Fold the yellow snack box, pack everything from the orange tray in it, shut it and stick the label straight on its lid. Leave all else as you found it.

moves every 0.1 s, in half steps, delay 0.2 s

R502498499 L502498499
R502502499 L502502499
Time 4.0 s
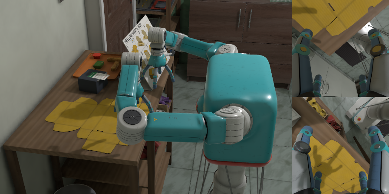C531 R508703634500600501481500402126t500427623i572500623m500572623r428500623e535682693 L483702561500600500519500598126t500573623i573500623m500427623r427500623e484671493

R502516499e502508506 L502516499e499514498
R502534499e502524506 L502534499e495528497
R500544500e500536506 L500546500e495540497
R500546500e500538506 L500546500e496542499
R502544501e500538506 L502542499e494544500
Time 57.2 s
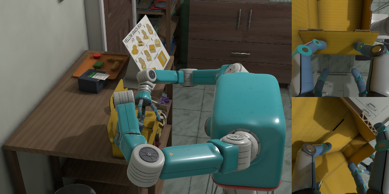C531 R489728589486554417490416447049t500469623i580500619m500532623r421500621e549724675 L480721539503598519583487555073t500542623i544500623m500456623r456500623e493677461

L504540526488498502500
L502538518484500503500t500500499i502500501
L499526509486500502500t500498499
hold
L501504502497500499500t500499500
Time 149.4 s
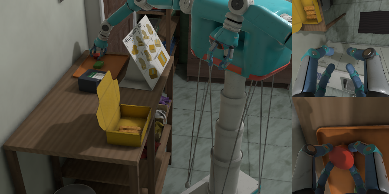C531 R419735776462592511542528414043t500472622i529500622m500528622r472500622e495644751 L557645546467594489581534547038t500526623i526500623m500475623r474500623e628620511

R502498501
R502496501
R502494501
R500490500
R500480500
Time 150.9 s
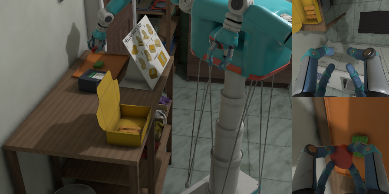C531 R422710743462592511543528414037t500476621i528500622m500527622r475500621e498617753 L557645546467594489581534547038t500526623i526500623m500475623r474500623e628620511

R510466392
R510466395
R510466395
R510466395
R512464396
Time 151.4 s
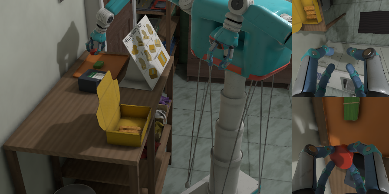C531 R424701714462592511544528414037t500476621i528500622m500527622r475500621e494619749 L557645546467594489581534547038t500526623i526500623m500475623r474500623e628620511

R516464394500498500500
R526466396e468520463
R535466400e470512462
R546466406498498499500
R557468411
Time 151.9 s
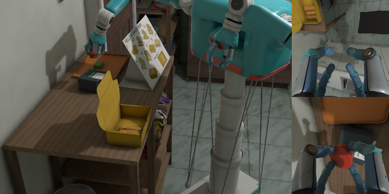C531 R430692686462592511544528415037t500476621i528500622m500527622r475500621e486624741 L557645546467594489581534547038t500526623i526500623m500475623r474500623e628620511

R566470417500498500500
R572470421
R577474422
R577476422500498500500i481500492r518500492
R577484422
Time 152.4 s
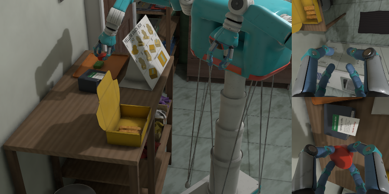C531 R446686666462592510545528415037t500476621i528500622m500527622r474500621e479629729 L557645546467594489581534547038t500526623i526500623m500475623r474500623e628620511

R579496421
R577510422500498497500
R574522422
R570532424500498500500e489532404
R569540426e493516405
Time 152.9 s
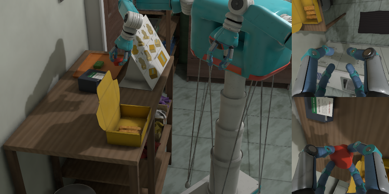C531 R466686644462592509547527416037t500476621i528500622m500527622r474500622e473637708 L557645546467594489581534547038t500526623i526500623m500475623r474500623e628620511

R569544426500498500500e501516401
R564546425e507516403
R545550422500498500500e515520405
R523554418e521532417
R490558420e523534433
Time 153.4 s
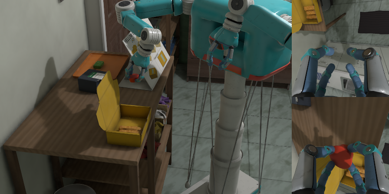C531 R483698623462592509548528417037t500476621i528500622m500527622r474500622e474642681 L557645546467594489581534547038t500526623i526500623m500475623r474500623e628620511

R461558426497498500500
R442556430
R439550440
R459528464i481500493m499481493
Rm499481493
